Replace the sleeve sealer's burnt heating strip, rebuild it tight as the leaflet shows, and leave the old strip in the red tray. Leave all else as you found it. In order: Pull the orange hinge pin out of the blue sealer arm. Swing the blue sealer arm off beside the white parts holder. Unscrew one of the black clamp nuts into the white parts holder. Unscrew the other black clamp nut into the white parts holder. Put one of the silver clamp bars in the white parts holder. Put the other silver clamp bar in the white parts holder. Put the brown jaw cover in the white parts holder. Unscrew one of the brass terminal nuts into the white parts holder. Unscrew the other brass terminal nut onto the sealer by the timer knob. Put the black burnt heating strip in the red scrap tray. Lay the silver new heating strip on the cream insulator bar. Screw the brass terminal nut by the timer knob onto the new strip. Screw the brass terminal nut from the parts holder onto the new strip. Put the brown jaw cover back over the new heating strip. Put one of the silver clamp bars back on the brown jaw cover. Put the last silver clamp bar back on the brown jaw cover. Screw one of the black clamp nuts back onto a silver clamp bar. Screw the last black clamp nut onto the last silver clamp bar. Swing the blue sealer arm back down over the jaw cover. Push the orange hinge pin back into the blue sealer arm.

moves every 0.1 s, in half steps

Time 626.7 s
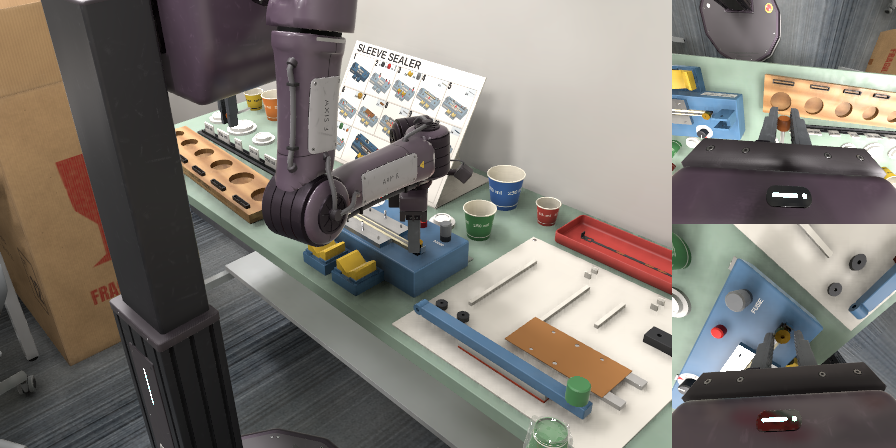C531 R527677515501600499488500401029e485612443 L437642586500600500436500577017e371544602

hold
hold
hold
hold
hold
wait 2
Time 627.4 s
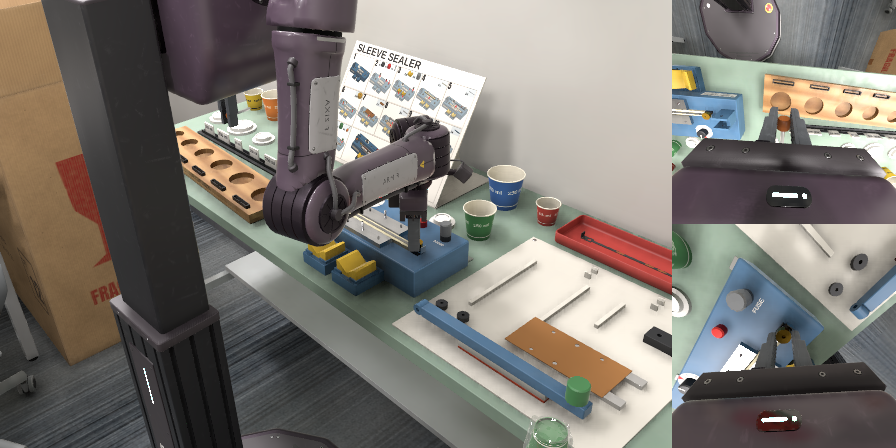C531 R527677516501600500488500401021e485612443 L437642586500600500436500577017e371544602

R501500496500520500500
R499500498500540500500
R501500498500558500500
R501498498500570500500
R501498498500576500500
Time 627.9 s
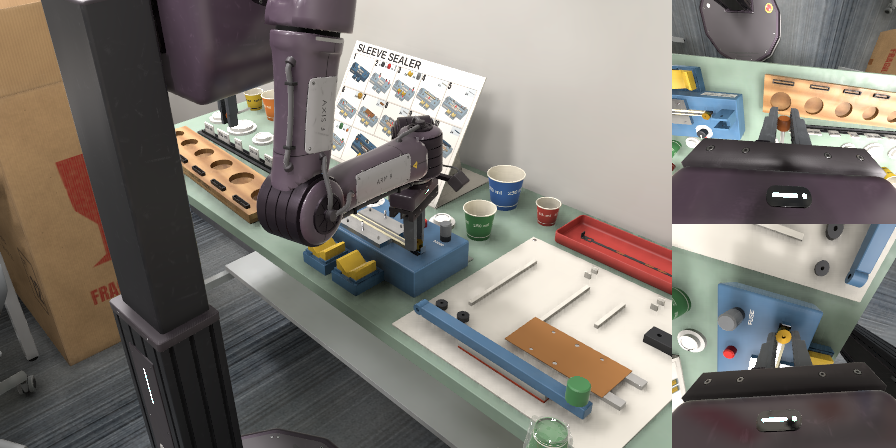C531 R527677516500600499444500417021e483612442 L437642586500600500436500577017e371544602

R501498498500578500500
R501498498500578500500
R501498498501576498500
R503498495501576498500
R503498495500576500500
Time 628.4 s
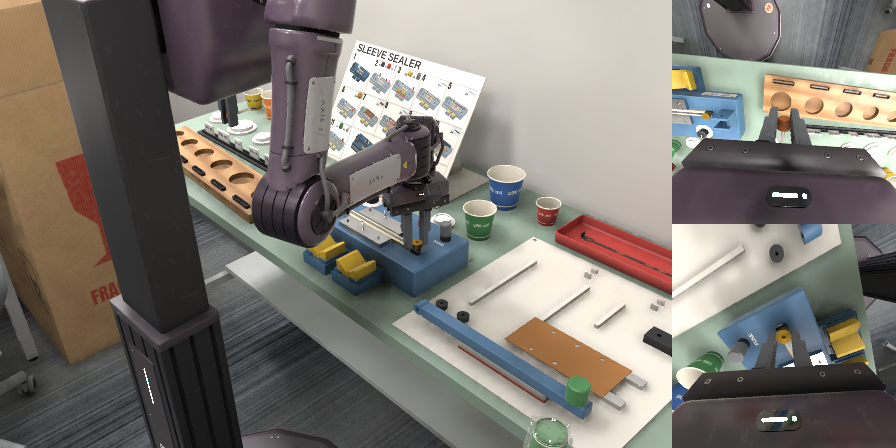C531 R528677517501600500403501475021e482611440 L437642586500600500436500577017e371544602

R501498496500564500500
R501498496500548500500
R501498496500528500500
hold
hold
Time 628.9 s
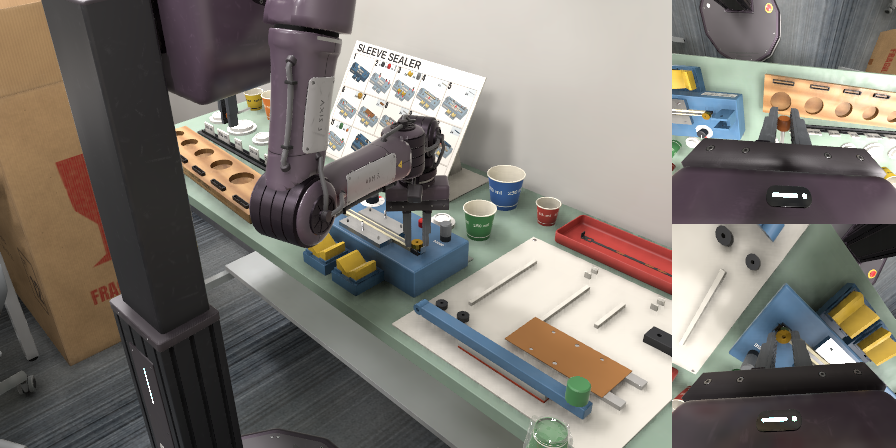C531 R529677517501600500400501505021e481611440 L437642586500600500436500577017e371544602

R498498494500502500515
R498498494500500500508
R498498494498500501500
hold
hold
R502500499
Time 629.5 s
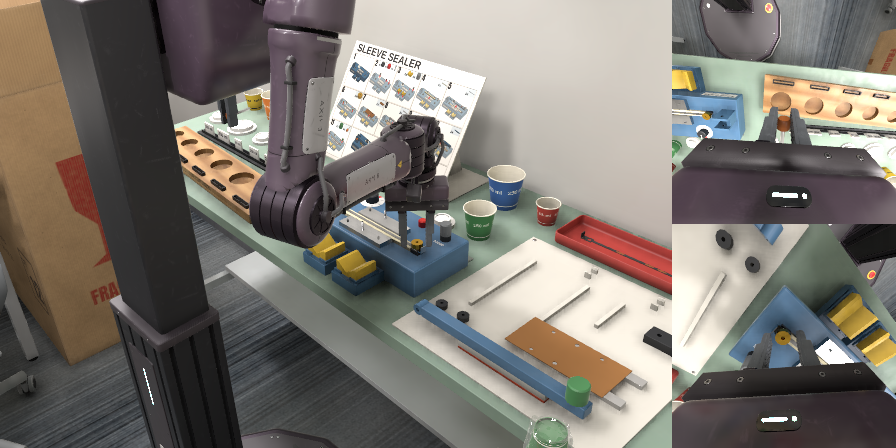C531 R528677516501600499400501505029e481611440 L437642586500600500436500577017e371544602

hold
hold
hold
hold
hold
R499500496500476500500
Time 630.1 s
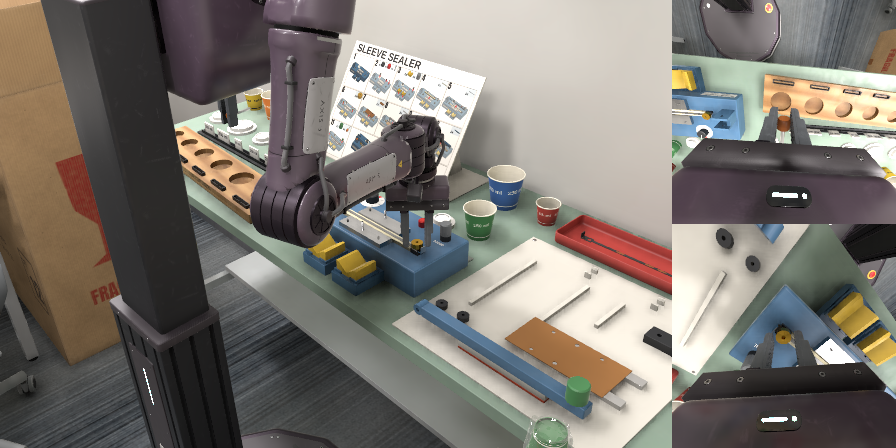C531 R529677516501600499400501503029e481611441 L437642586500600500436500577017e371544602

R497500497500450500500
R497500497500428500500
R497498497501414502500
R496498495501408502500
R496500495500408500500
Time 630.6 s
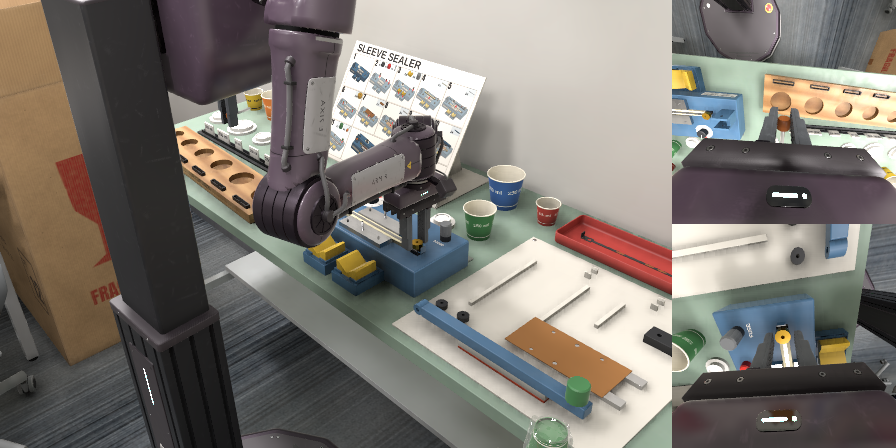C531 R528677516501600499420500440029e482611441 L437642586500600500436500577017e371544602

R496500495500408500500
R498500494501410502500
R498500494501424502500
R499500496500442500500
R499500496500468500500
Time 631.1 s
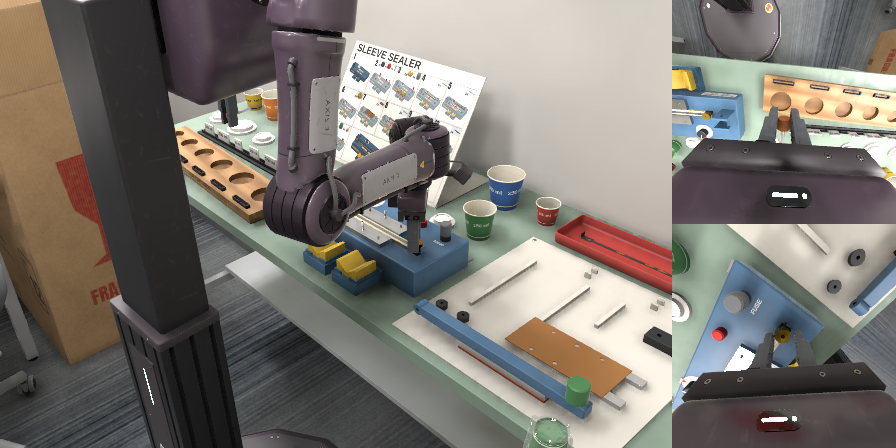C531 R527677516501600500487500401029e485612442 L437642586500600500436500577017e371544602

R499498496500490500500
R499498498
hold
R499500498500500500471
hold
hold
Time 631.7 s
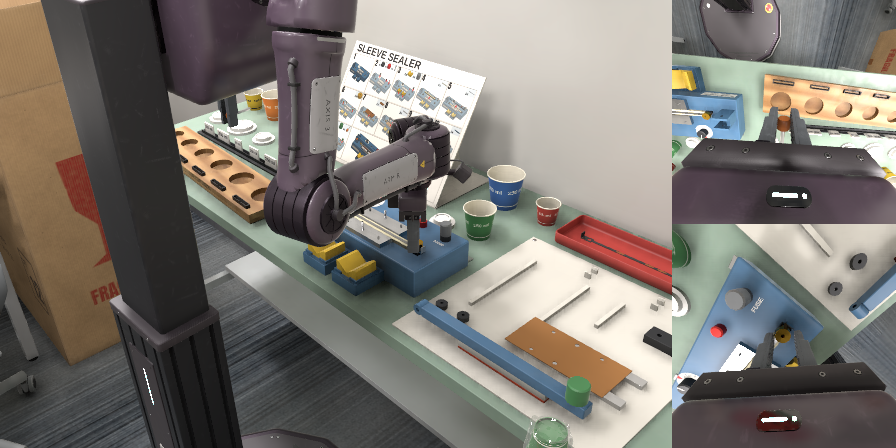C531 R527677516501600500488500401029e485612442 L437642586500600500436500577017e371544602

hold
hold
hold
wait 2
R501500496500520500500
R501500498500542500500
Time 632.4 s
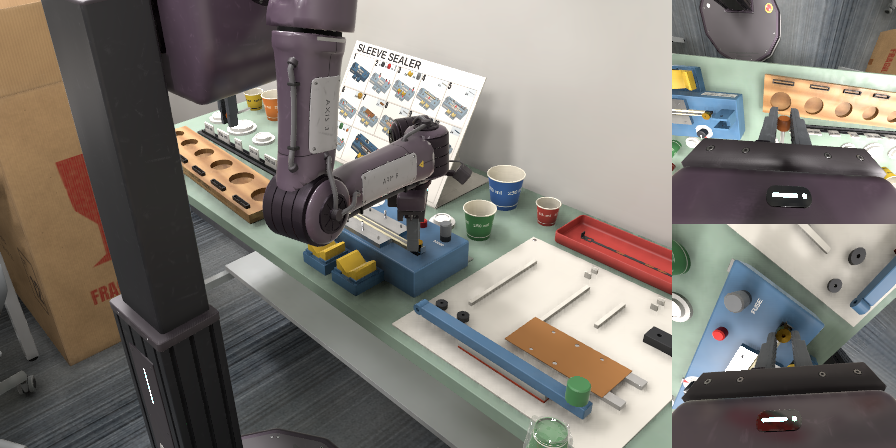C531 R527677516501600500478500402021e485612442 L437642586500600500436500577017e371544602

R503500497500558500500
R503500497500570500500
R505500496500576500500
R505500494500578500500
R505500494499578498500
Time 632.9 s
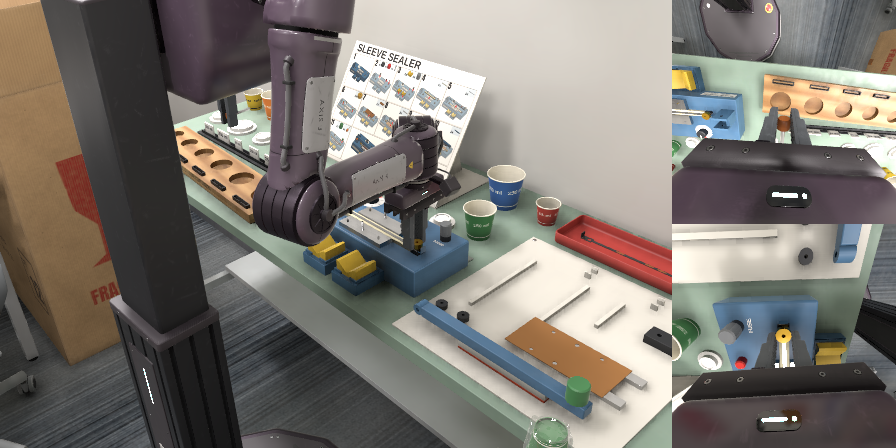C531 R528677517500600500422500437021e482611442 L436642586500600500436500577017e371544602

R505500494499576498500
R505500494500576500500
R504500493500576500500
R504500493499564498500
R502500493498548499500
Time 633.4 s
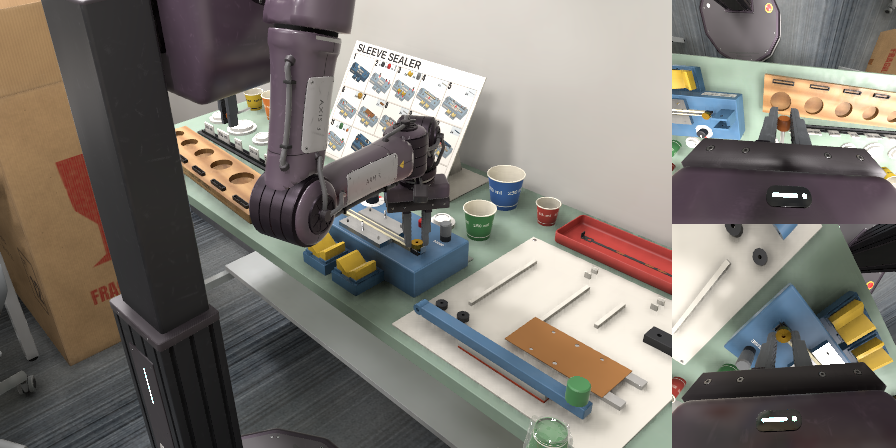C531 R529677517501600500400501496021e481611441 L437642586500600500436500577017e371544602

R502500491498528501500
hold
hold
R499500496500500500500 L499494496
hold
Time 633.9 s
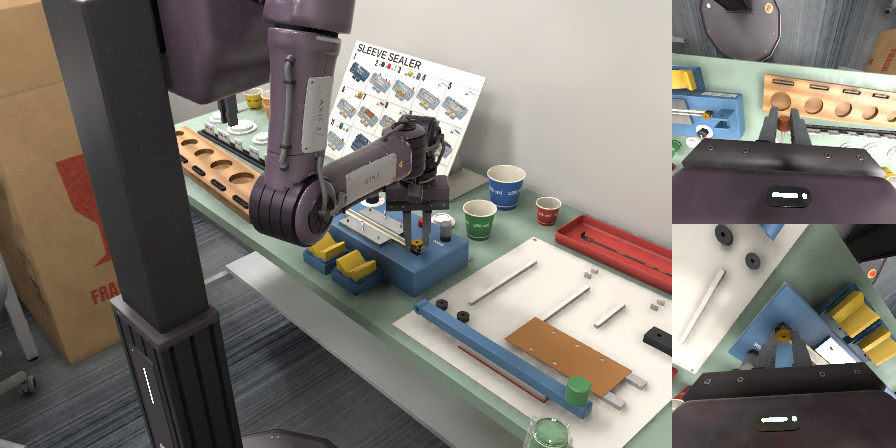C531 R529677517501600500400501504021e481611441 L437641586500600500436500577017e371544602

L501496496
hold
R499500498500500500500 L499494498
hold
hold
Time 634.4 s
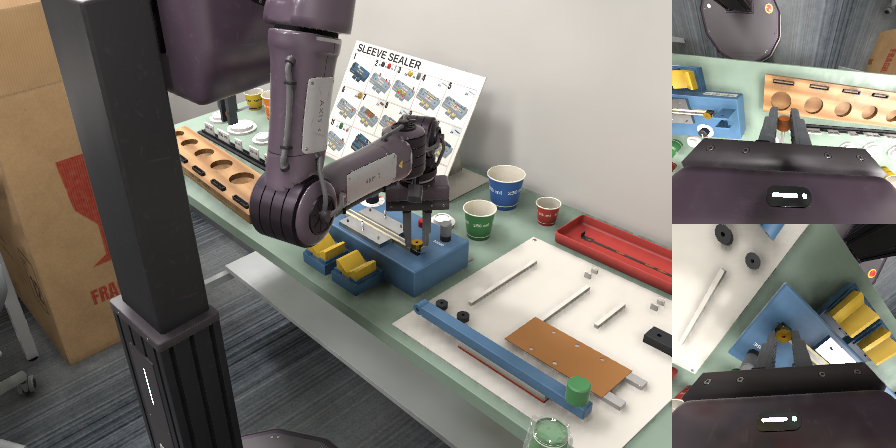C531 R529677517501600500400501504021e481611441 L437640586500600500436500577017e370544602

hold
R499500498500500500515
R499500498500500500508
hold
hold
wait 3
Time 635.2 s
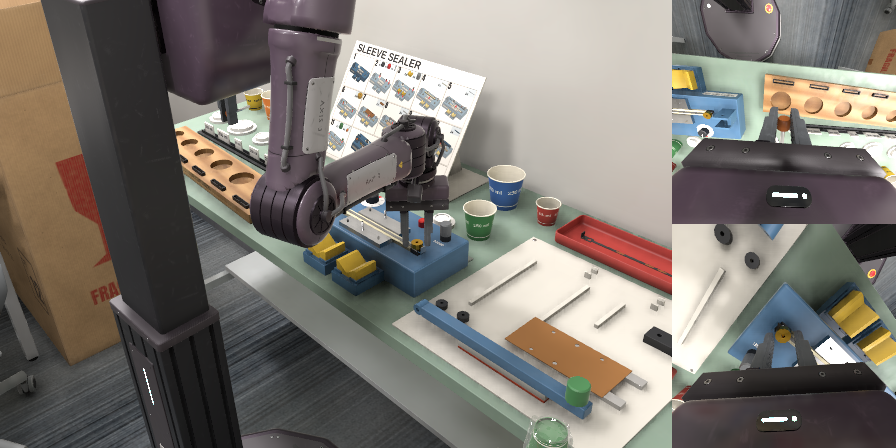C531 R529677517501600500400501504029e481611441 L437640586500600500436500577017e370544602

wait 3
R501494496
R501490496500502500500
R499492496
hold
hold
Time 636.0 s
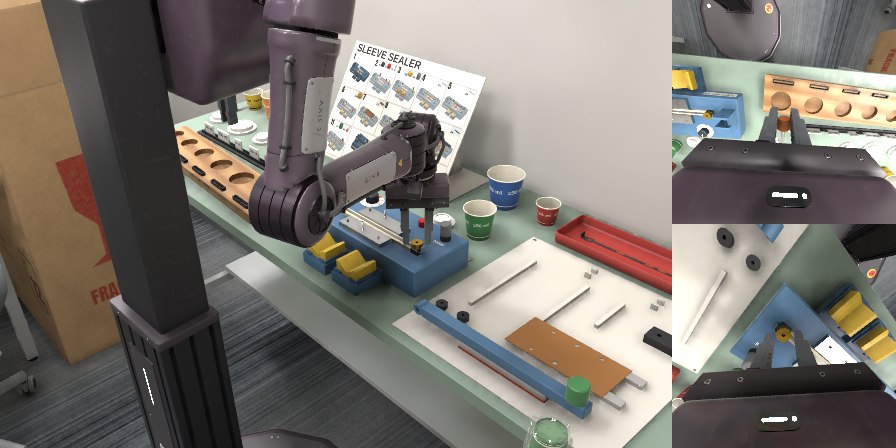C531 R529676517501600500400501505029e481611441 L437640586500600500436500577017e370544602

R499502496500476500500
R498504494500450500500
R498504494500428500500
R497502497498414501500
R497500497498408501500
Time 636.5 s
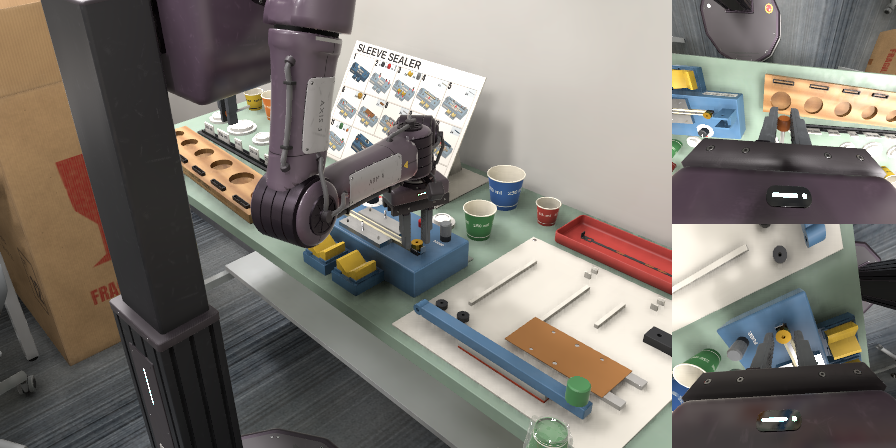C531 R528677516501600500407501463029e482611441 L437640586500600500436500577017e370544602

R498498494500408500500
R498498492501408502500
R498500492501410502500
R496500495500424500500
R499500496500442500500
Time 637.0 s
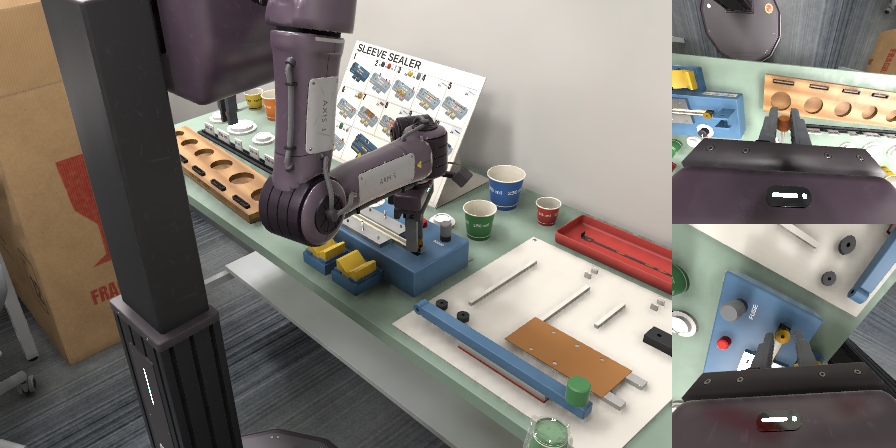C531 R527677516501600500474500404029e484612442 L437640586500600500436500577017e370544602

R499500496500468500500
R499500496500490500500
hold
hold
hold
hold
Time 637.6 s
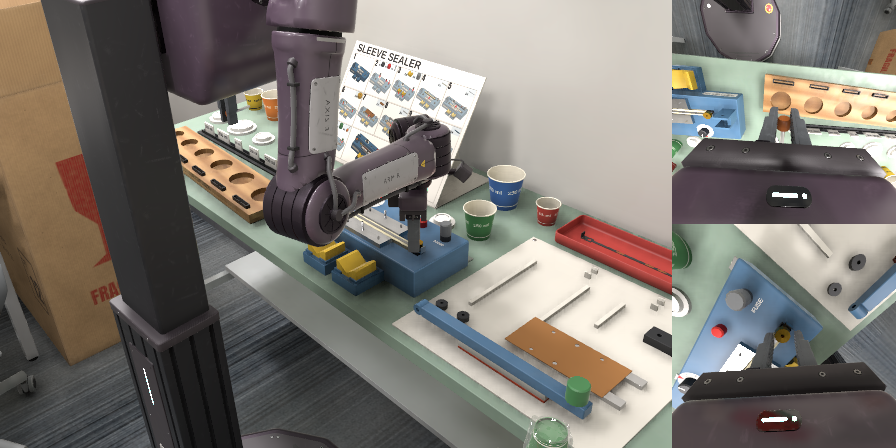C531 R527677515501600500488500401029e485612443 L437640586500600500436500577017e370544602

R499502498
R499504498
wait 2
R501500498500500500471
hold
R499498498
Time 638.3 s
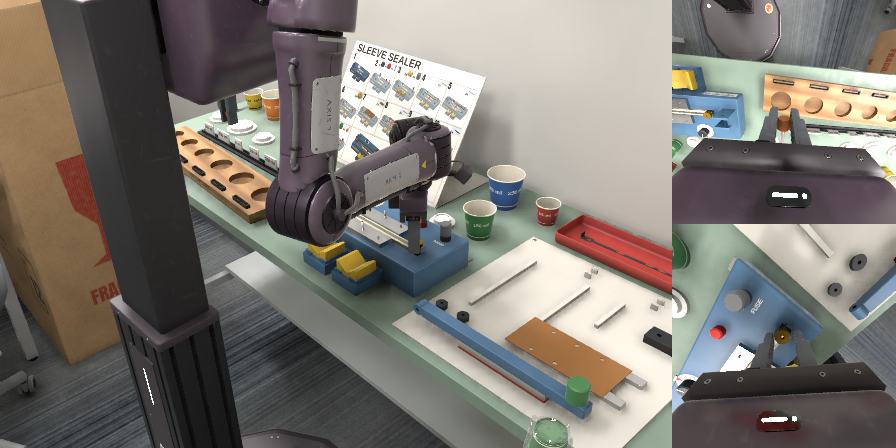C531 R527677515501600499488499401029e486612442 L437640586500600500436500577017e370544602

R499498498
hold
hold
hold
hold
R501500496500520500500
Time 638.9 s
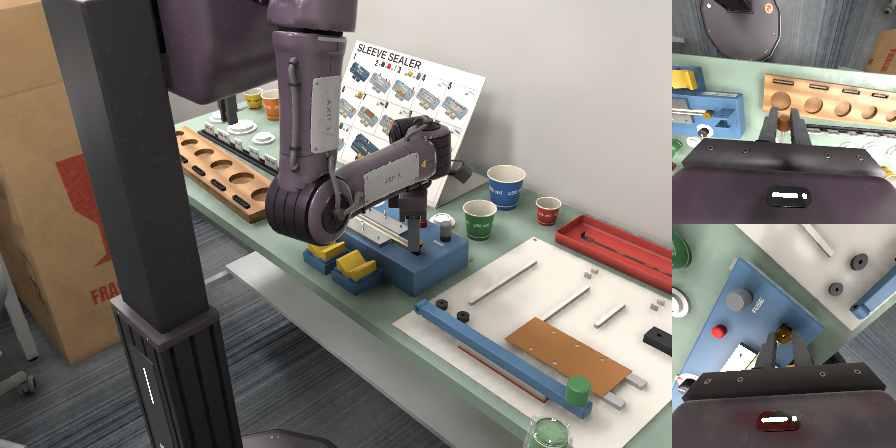C531 R527677516501600500486500401021e486612443 L437641586500600500436500577017e370544602

R501500498500540500500
R501500498500558500500
R502500499500570500500
R501500498502576499500 L501498498
R501500498502576499500
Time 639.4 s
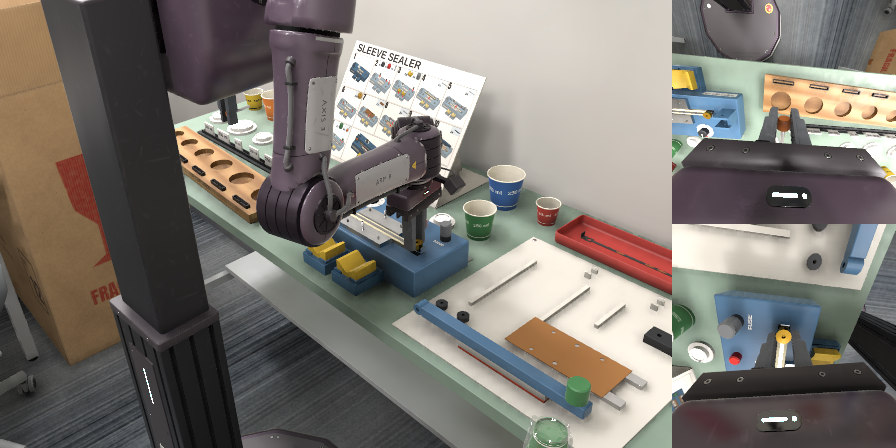C531 R528677516501600500432500427021e483611442 L437640586500600500436500577017e370544602

R501500498500576500500
R501500498500576500500
R503500497500576500500
R503500497500572500500
R503500495500562500500
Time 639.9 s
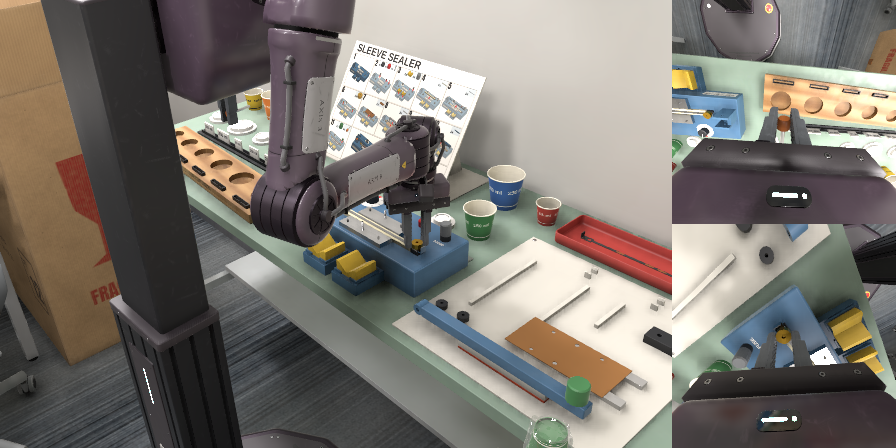C531 R528677517500600500401500488021e481611441 L437640586500600500436500577017e370544602

R503500495500548500500
R501500496500528500500
R501500496
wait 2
R501500496500498500514
R501500496500498500508
hold
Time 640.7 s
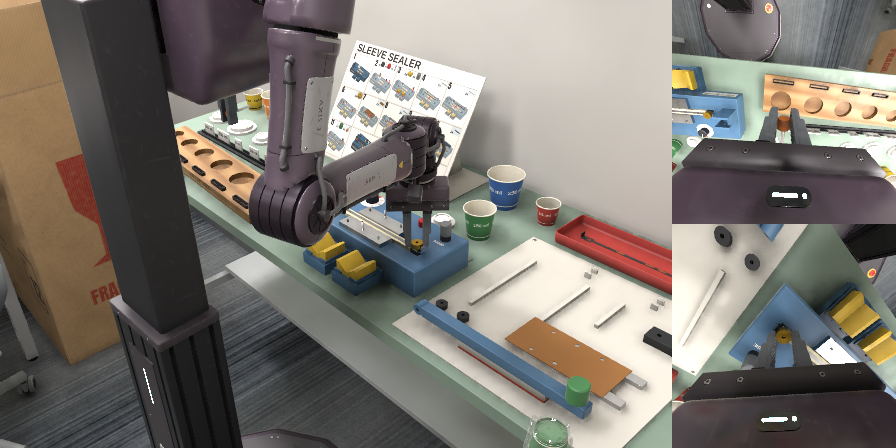C531 R529677517500600500400500505021e481611441 L437640586500600500436500577017e370544602

hold
hold
hold
hold
hold
hold
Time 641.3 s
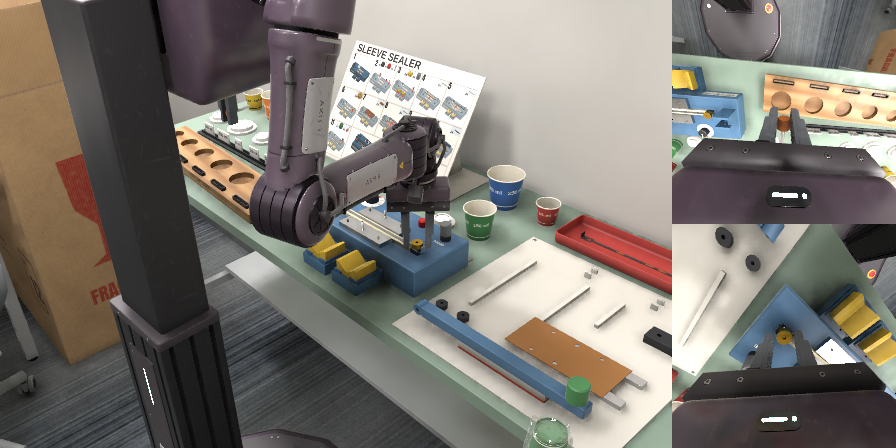C531 R529677517500600499400500505029e481611441 L437640586500600500436500577017e370544602

R499500498500476500500
R497500497500450500500
R497498497500428500500
R497498497500414500500
R496500495500408500500
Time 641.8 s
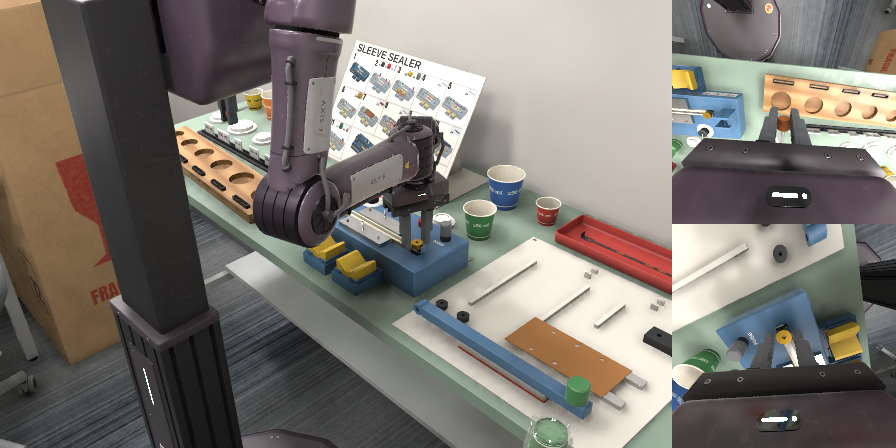C531 R528677517501600499411500455029e482611441 L437640586500600500436500577017e370544602

R496500495500408500500
R498500494500408500500
R498500494501410502500
R498500494499424502500
R498498494498442501500
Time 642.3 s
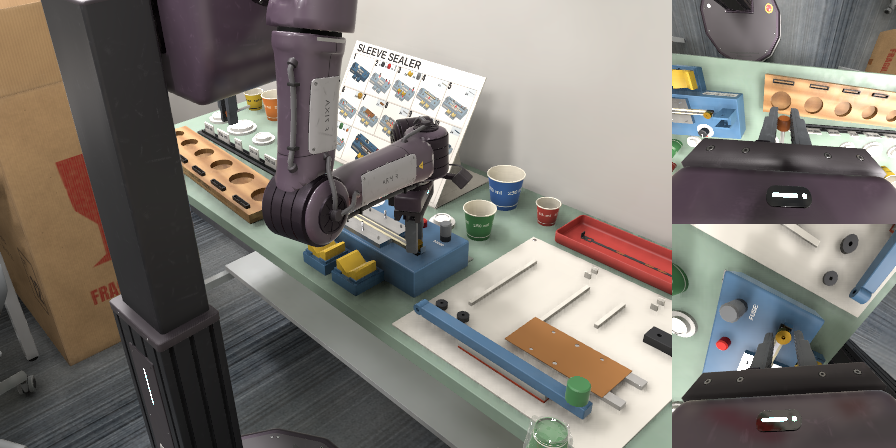C531 R527677516501600500468500405029e485612443 L437640586500600500436500577017e370544602

R499498496500468500500
R499500498500490500500
hold
hold
R501498498502500499471
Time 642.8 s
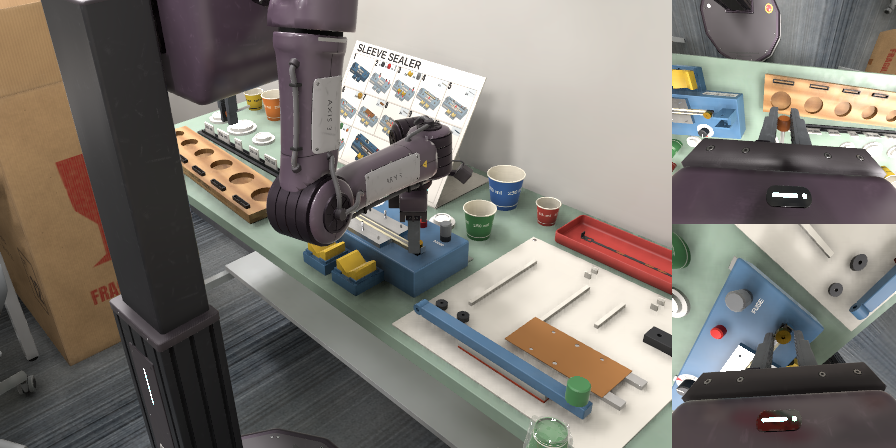C531 R527677516501600499488499401029e486612443 L437640586500600500436500577017e370544602

hold
R499500496
hold
hold
hold
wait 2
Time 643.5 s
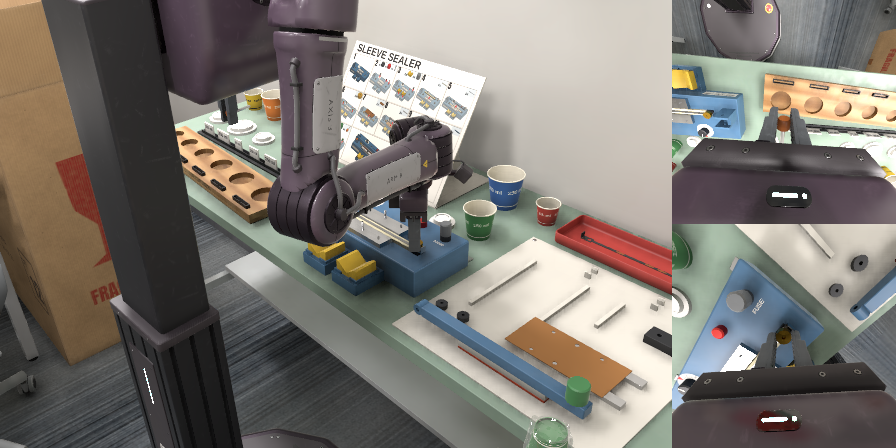C531 R527677516501600500488500401021e486612442 L437640586500600500436500577017e370544602

R499500498501520502500
R499500498501542502500
R499500498500558500500
R500500500500570500500
R500500500500574500500
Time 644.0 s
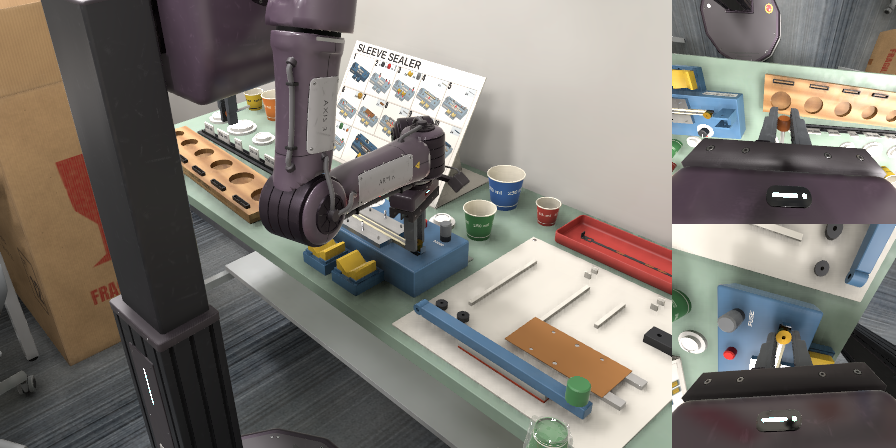C531 R528677516501600500443500418021e484612442 L437640586500600500436500577017e370544602

R502500499500576500500
R502500499500576500500
R502500499500576500500
R501500498502574499500
R501500498501572498500
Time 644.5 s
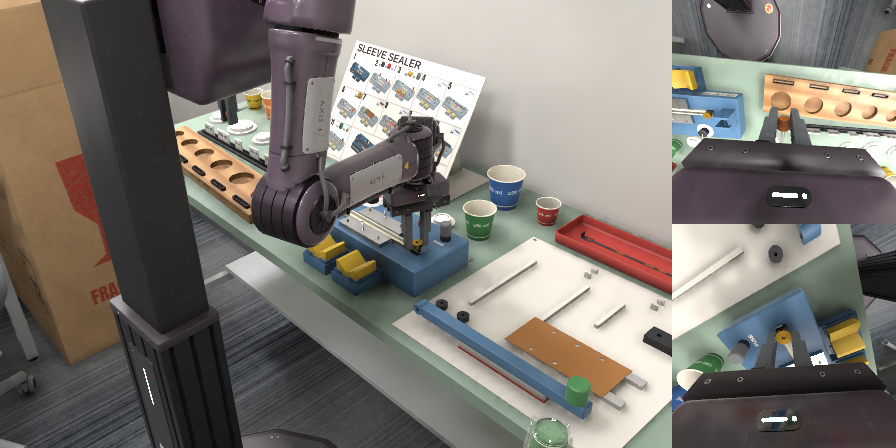C531 R528677517501600500403501476021e481611441 L437640586500600500436500577017e370544602

R501500498499562498500
R501500498500548500500
R501500498500526500500
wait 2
R499500498500500500514
R499500498500500500508
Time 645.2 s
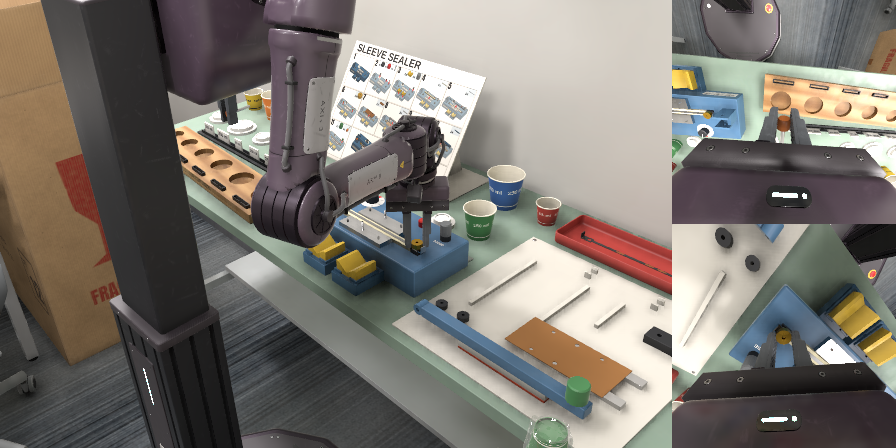C531 R529677517501600499400501505021e481611441 L437640586500600500436500577017e370544602

hold
hold
hold
hold
hold
hold
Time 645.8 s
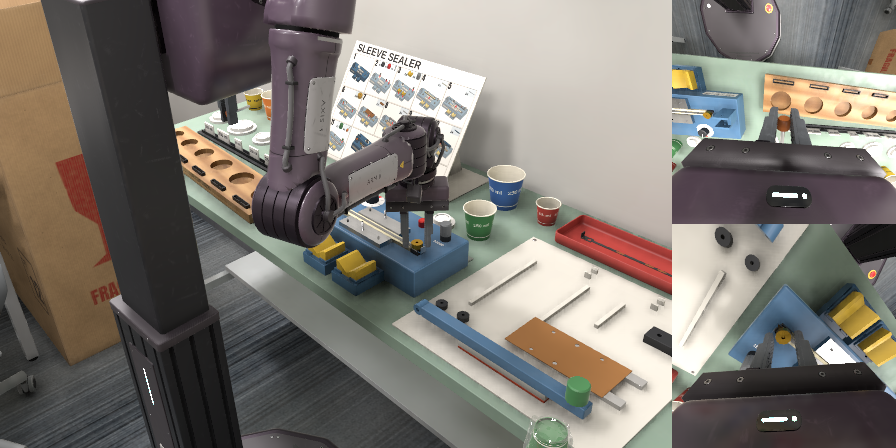C531 R529677517501600499400501505029e482611441 L437640586500600500436500577017e370544602

R501500496500476500500
R499500496500450500500
R497498497501428502500
R497498497501414502500
R497498497500408500500
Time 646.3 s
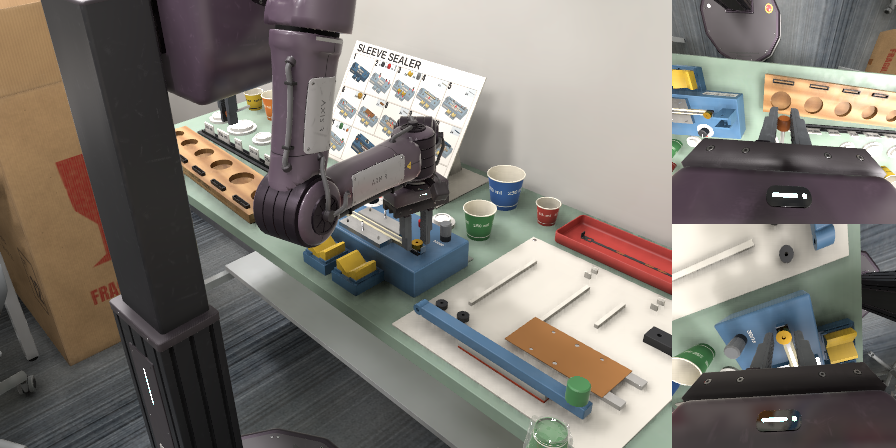C531 R528677516501600499411500455029e482611441 L437640586500600500436500577017e370544602

R496500495500408500500
R498500494501408502500
R498498494501410502500
R496498495500424500500
R498500494500442500500
